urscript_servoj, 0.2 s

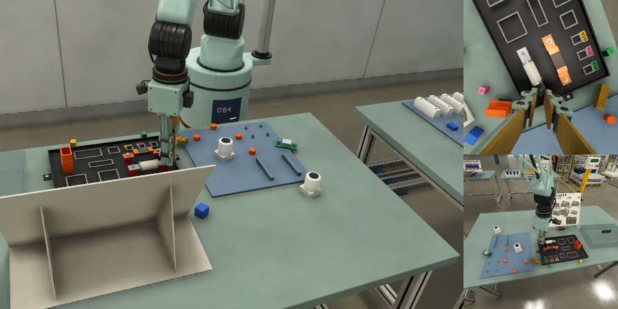R joints 34 33 110 0 36 89, 620 -394 858, 0 0 -100, -84 54 0, 17. Torso joints 5. Base. Camera 1671 -719 1617, -74 37 -56, 38 92 10
servoj([0.5886, 0.5839, 1.9272, 0.0006, 0.6313, 1.5489])
rq_move(231)
set_torso([0.005])
set_base([0.000, 0.000, 0.0000])

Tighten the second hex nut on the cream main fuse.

servoj([0.5826, 0.5373, 1.9563, 0.0004, 0.6486, 1.5508])
rq_move(207)
